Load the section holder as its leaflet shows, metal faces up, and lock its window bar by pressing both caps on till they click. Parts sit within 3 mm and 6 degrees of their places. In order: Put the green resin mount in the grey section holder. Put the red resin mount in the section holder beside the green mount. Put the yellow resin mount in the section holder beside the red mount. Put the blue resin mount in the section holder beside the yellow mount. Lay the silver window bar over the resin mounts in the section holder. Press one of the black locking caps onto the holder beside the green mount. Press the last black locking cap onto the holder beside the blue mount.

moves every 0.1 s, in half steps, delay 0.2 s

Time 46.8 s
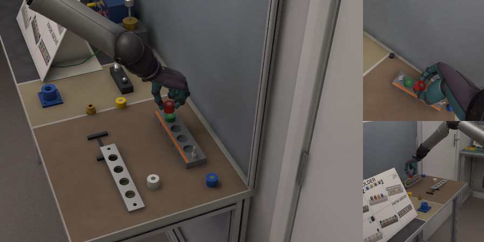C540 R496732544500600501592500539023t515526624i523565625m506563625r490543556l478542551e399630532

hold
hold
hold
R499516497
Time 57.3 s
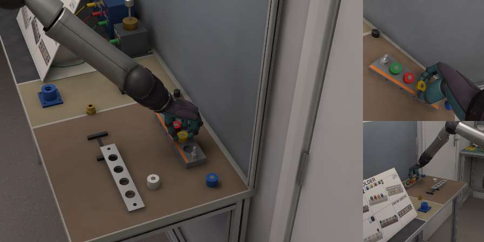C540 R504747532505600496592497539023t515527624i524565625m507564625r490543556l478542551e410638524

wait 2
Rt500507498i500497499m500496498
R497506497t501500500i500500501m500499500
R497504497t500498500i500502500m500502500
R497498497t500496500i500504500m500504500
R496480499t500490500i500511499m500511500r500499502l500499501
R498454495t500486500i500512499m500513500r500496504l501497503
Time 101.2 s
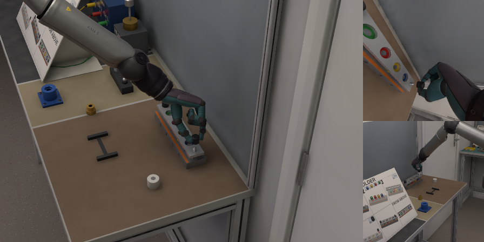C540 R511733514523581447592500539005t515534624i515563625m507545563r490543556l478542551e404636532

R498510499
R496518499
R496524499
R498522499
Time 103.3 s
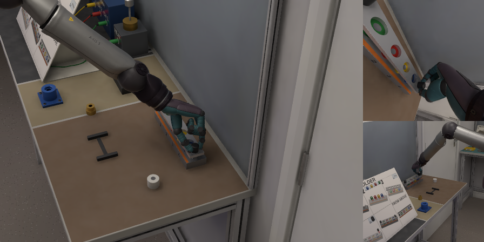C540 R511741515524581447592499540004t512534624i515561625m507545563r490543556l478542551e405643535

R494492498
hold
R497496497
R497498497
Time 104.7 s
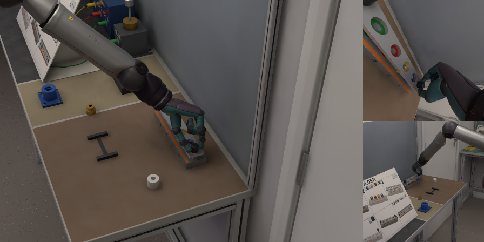C540 R510740514523581446592500539009t514531624i515566625m507545563r490543556l478542551e404642534

R472412484513500507500m499500506r500500504
R471432481526500511500m500500505r500500504l500500503
R471454479536500517500i500499500m500500504
R473468480543500517500m500500502r500500502l500500502
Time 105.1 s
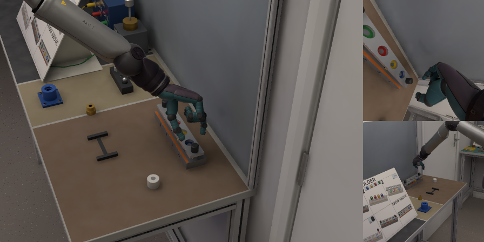C540 R508727513523582448592500539025t515520624i515575625m506544570r490541562l479540557e401629529

R472474482545500518500r500500502
R472476482545500518500
R469478479545500518500r500499501
R468478478545500518500l501499501
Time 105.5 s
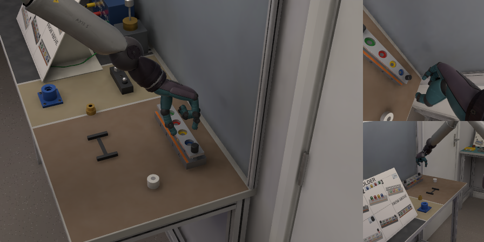C540 R503722511514593466592500539025t515519624i515574625m506544574r490541565l478540559e404616507

R464480477543500517500
R465478479539500516500
R472484484529500513500
hold
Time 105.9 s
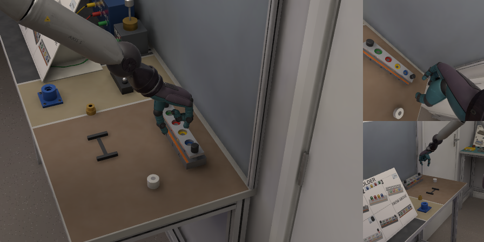C540 R498720508505599488592500539025t515519624i515574625m506544574r490540566l479539560e406611481

hold
hold
hold
hold
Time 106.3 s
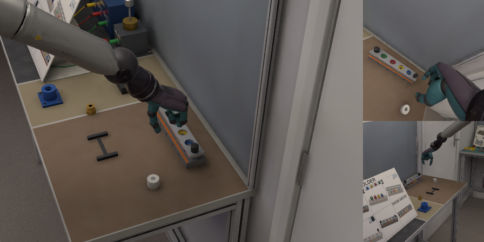C540 R495718507500600500592500539025t515519624i515574625m506544574r490540566l479539560e405612467

hold
hold
hold
hold
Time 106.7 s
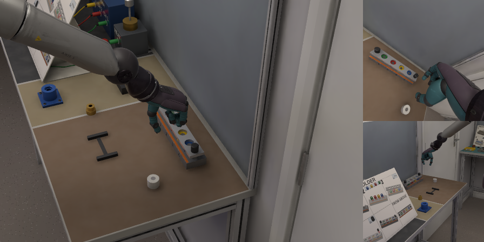C540 R495718507500600501592500539025t515519624i515574625m506544574r490540566l479539560e405612467

hold
hold
hold
hold
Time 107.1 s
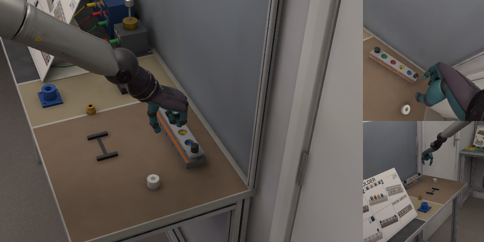C540 R495718507500600501592500539025t515519624i515574625m506544574r490540566l479539560e405612467

done
